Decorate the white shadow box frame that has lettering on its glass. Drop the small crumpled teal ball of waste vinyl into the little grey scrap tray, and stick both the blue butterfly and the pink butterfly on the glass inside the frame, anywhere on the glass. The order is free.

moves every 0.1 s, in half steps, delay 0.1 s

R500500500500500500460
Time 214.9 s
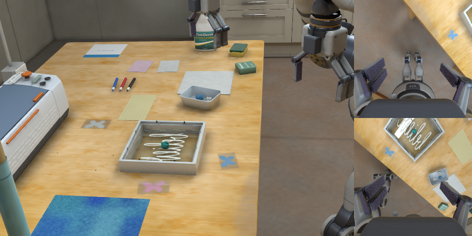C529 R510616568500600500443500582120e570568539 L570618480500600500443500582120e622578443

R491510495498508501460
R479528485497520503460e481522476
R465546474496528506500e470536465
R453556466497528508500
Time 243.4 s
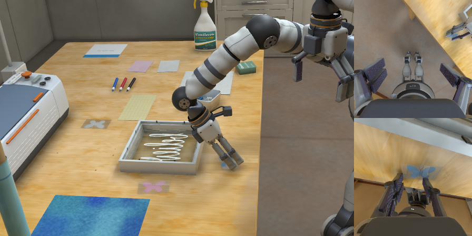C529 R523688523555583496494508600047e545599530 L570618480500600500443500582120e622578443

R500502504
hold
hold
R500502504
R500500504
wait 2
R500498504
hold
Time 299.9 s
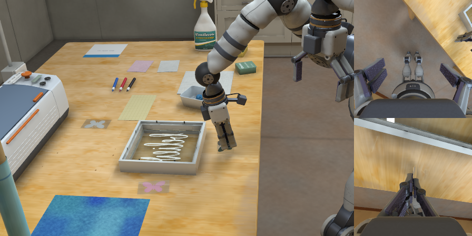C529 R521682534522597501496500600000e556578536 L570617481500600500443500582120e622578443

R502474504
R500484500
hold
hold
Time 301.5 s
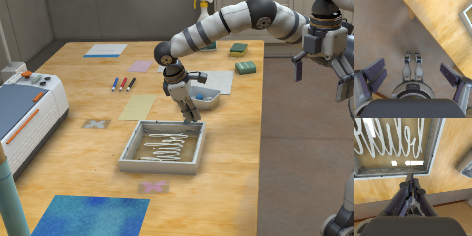C529 R495668552527595518511478597000e544589541 L570618481500600500443500582120e623578442

R466552523516510502500
R481546512512506502500
R492538506
R496528495494502502500
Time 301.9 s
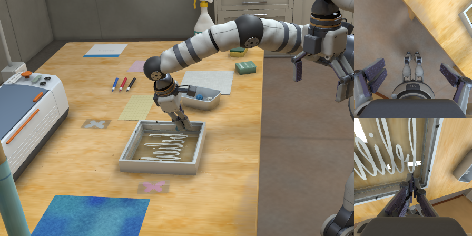C529 R489678556528593525516469594000e537602542 L569617481500600500443500582120e622578443

R496522486486502504500
R496516484480500504500
R498516490479500502500
R499514492479500502500
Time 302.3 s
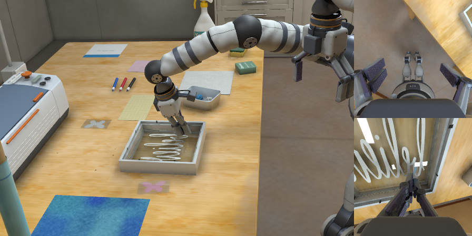C529 R488682554526595516517479596000e536602544 L570618480500600500443500582120e622578443

R499512494480500504500
R500512496480500504500
R499510498480500504500
R498510501484500503500
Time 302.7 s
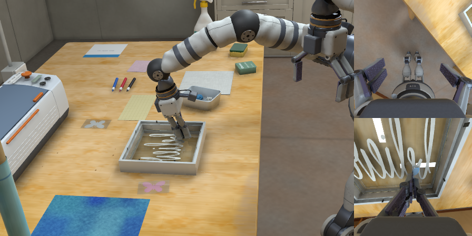C529 R488684553524597503518493598000e535600548 L570618480500600500443500582120e622578443

R500508500488500503500
R500504500e501498502
hold
hold
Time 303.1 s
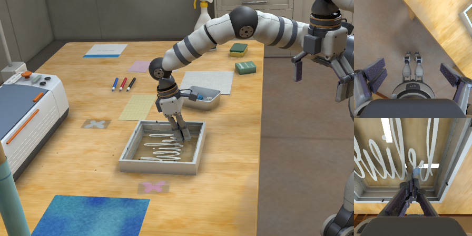C529 R488686553522597496518500598000e535598552 L570618481500600500443500582120e622578443

hold
hold
R500500500500500500514
R498498501500500500526
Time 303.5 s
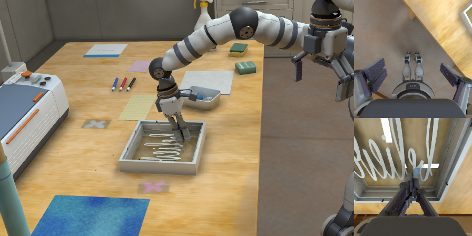C529 R488686553522597496518500598000e535599551 L570617481500600500443500582120e622579443

hold
R498498501
hold
hold
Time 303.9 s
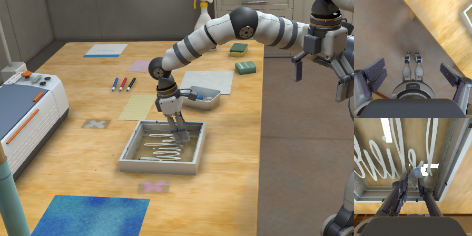C529 R488685553522597496518500598032e535599551 L570618481500600500443500582120e622579443

hold
R501500497500500500514
hold
R498500494
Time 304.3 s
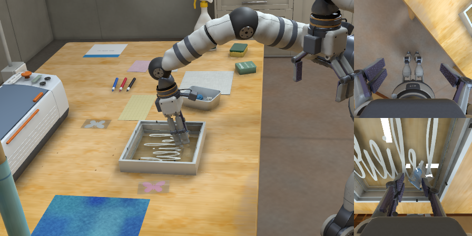C529 R488685553522597496518500598046e535599551 L570618481500600500443500582120e622579443

R496502486
R494502476
R496500471501500502500
R500496474500500504500
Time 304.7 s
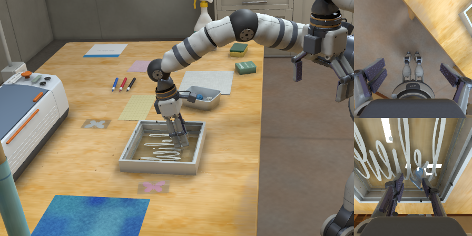C529 R487686549522597496518500598046e535600550 L570618480500600500443500582120e622579443

R500490478501500506500
R498484486501500508500
R499486492
hold
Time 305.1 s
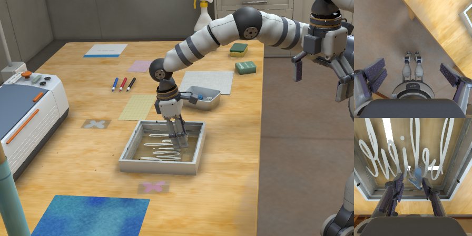C529 R487684545518598497518500598046e537598547 L570618480500600500443500582120e622579443

hold
hold
R497496508
R494488516
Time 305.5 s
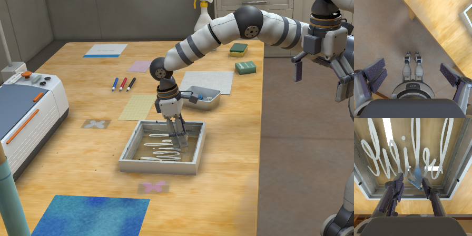C529 R487683545518598497518500598046e537597547 L570618480500600500443500582120e622579443

R493468518
R497456514
R499466507
hold
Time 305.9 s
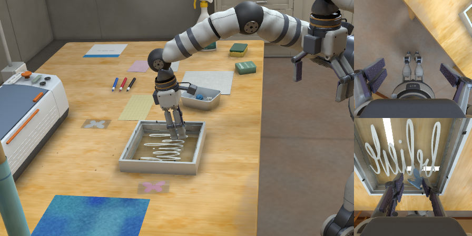C529 R486676548517598497518500598046e538594549 L570617480500600500443500582120e622579443

hold
R500500500
hold
hold
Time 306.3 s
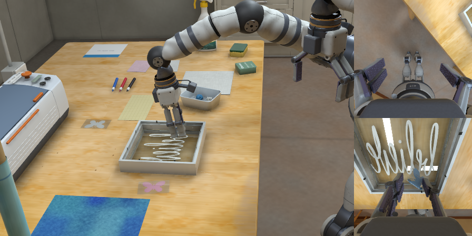C529 R486676549518598497518500598046e538594549 L570618480500600500443500582120e622579443

hold
R477514508498500510500
R458524514494500518500
R459532515493502518500
R472530512494502518500
